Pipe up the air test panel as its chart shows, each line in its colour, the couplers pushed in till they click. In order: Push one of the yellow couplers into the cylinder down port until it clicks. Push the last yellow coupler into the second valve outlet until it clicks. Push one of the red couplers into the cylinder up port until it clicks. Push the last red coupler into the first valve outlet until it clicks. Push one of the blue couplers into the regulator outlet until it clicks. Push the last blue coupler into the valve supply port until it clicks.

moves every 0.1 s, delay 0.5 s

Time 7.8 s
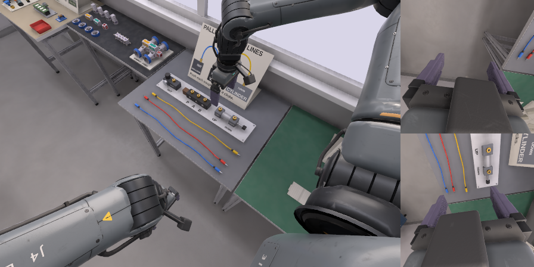C562 R525626360500600500562500579094e590528336 L476649263500600500562500578094e440526224 E449562

hold
R500498500 L500498500
R500495500e500495500 L500495500e500495500
R500490500e500489500 L500490500e500489501
R500485500e500484500 L500485501e500484501
R500480500e500481500 L500480500e500481500
R500476500e500478499 L500476500e500477498
R500475500e500478499 L500475500e500477498
R500477500e500479499 L500477500e500478499
R500479500e500480500 L500479500e500479500
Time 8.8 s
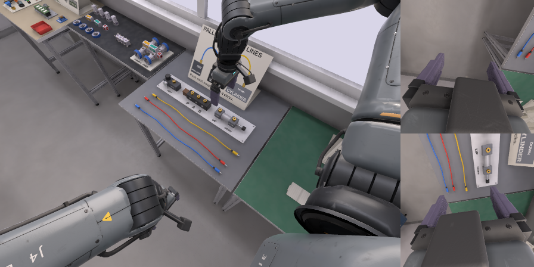C562 R525626360500600500562500579094e590529336 L476649263500600500562500578094e440527224 E449562

R500480500e500479500 L500480500e500480500
R500479500e500479500 L500480500e500480500
R500480500e499480500 L500481499e500480500
R499480500e500480500 L500480500e500480500
R500481500e500481500 L500480500e500481500
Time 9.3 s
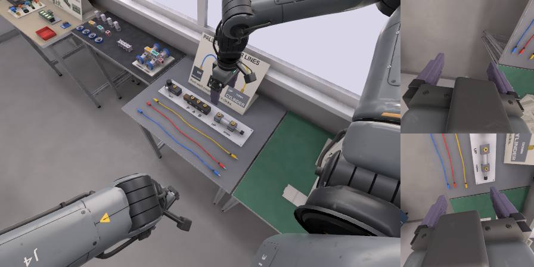C562 R525624360500600500562500579094e590528336 L476647263500600500562500578094e440525223 E449562

R500482500e500481500 L500481500e500481500
R500482500e500481501 L500482500e500482501
R500479500e500479500 L500480500e500480500
R500480500e500480500 L500480500e500480500
R500481500e500481500 L500481500e500480500
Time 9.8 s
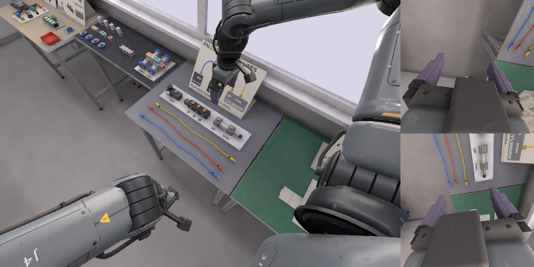C562 R525624360500600500562500579094e590527336 L476647263500600500562500578094e440525223 E449562

R500481500e500481500 L500481500e500481500
R500481500e500481500 L500481500e500481500
R500481500e500481500 L500481500e500481500
R500481500e500481500 L500481500e500481500
R500481500e500481500 L500482500e500481500
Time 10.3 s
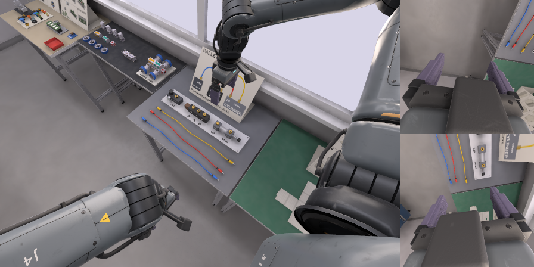C562 R525624360500600500562500579094e590529336 L476647263500600500562500578094e440526223 E449562

R500482500e500481500 L500482500e500482501
R500485500e499482501 L500484500e500483502
R500490500e499486502 L500489500e500487503
R500495500e499492501 L500495500
Re500498500
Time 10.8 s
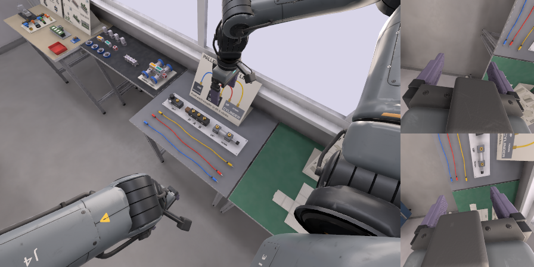C562 R525624360500600500562500579094e590529336 L476647263500600500562500578094e440526223 E449562

hold
L500499500
hold
hold
B501501498
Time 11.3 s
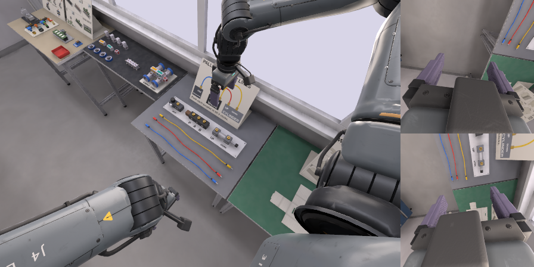C562 R525626360500600500562500579094e589528336 L476650263500600500562500578094e440526224 E449562

B504503493
B508506487
B512508480
B516511473
B520514466
B524517460
B527519454
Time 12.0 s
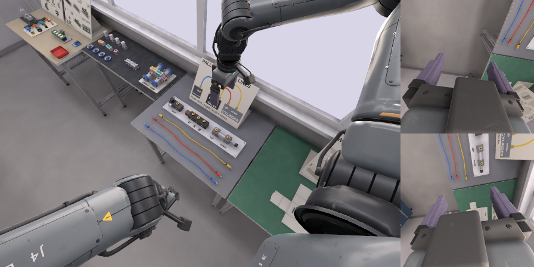C562 R525626360500600500562500579094e590528336 L476649263500600500562500578094e440526224 E449562

B530520449
B533522444
B537524439
B540526434
B542527430
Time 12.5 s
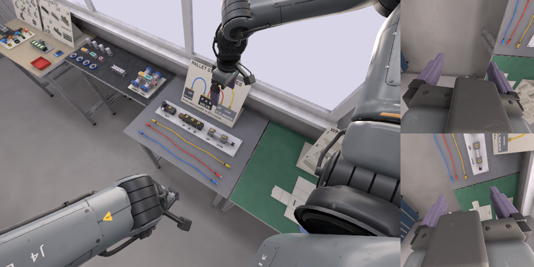C562 R525626360500600500562500579094e590528336 L476649263500600500562500578094e440526224 E449562

B544528427
B546530424
B547531421
B549531419
B550531418
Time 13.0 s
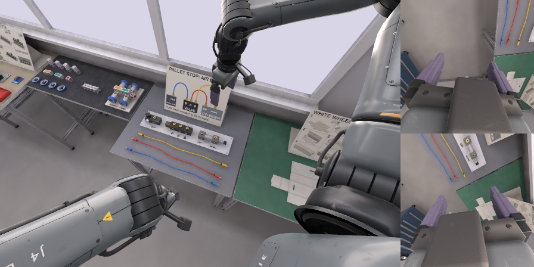C562 R525626360500600500562500579094e590528335 L476649263500600500562500578094e438526227 E449562

B550532417
B550532417
B550532417
B550531417
B549531419
